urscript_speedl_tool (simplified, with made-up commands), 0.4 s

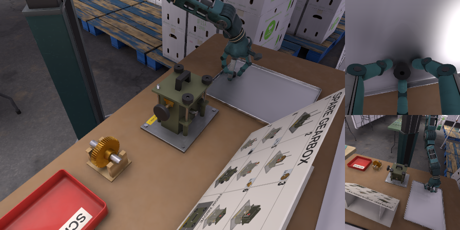R 246 552 796, 0 100 0, -99 0 -13, 42, tips 0 -30 152, 25 15 152, -25 14 152. Base. Camera 571, 1 70 71, 100 -1 0

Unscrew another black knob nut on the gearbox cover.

speedl(in_tool([0.005, -0.002, -0.055, 0.00, 0.00, 0.00]), a=5)
rq_move(180)
set_thumb([0.000, 0.000, 0.000])
set_index([0.000, 0.000, 0.000])
set_middle([0.000, 0.000, 0.000])
set_base([0.000, 0.000, 0.000])
